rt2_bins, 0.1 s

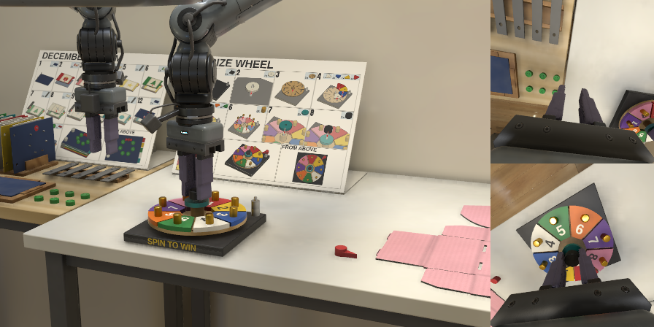R 268 0 79, 0 0 -100, 29 96 0, 27. L 379 270 112, 0 0 -100, -2 -100 0, 29. Base. Camera -765 -542 421, 89 39 -24, 40 -92 -1

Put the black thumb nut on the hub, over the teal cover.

0 128 128 128 129 128 99 254 128 128 128 128 128 128 177 128 128 128
